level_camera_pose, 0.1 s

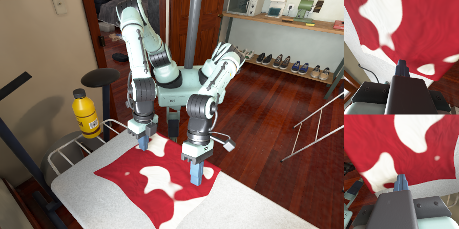R -89 498 444, -7 100 -7, -63 -10 -77, 0. L 86 494 309, -1 90 -45, 67 33 66, 0. Camera 1400, 2 62 78, 100 -3 0
R478625361493600493437490423000 L522624327499590455567533566000

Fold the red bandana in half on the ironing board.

R478627361 L522626327499590455567533566000
